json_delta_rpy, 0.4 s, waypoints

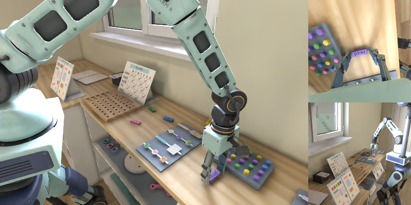R 535 -175 789, 1 0 -100, -97 -24 -1, 69. Base. Camera 204 -481 1281, 33 82 -48, 92 -38 -2

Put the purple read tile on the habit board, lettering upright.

{"arm": {"position": {"x": 0.2, "y": 0.9, "z": -0.3}, "rotation": {"roll": 0.0, "pitch": -0.1, "yaw": 0.0}, "grip": 0.32}, "base": {"forward": -0.1, "left": 0.1, "turn_left": 0.0}}
